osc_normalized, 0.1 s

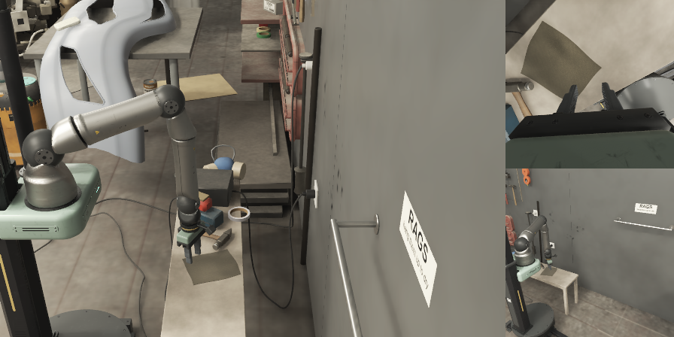R 434 131 107, 2 3 -100, -46 -89 -4, 44. Base. Camera 647 -1510 1376, 0 87 -49, 100 0 0

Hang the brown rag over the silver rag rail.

[0.006, -0.020, -0.075, 0.000, 0.000, 0.000, 0.20, 0.000, 0.000, 0.000]
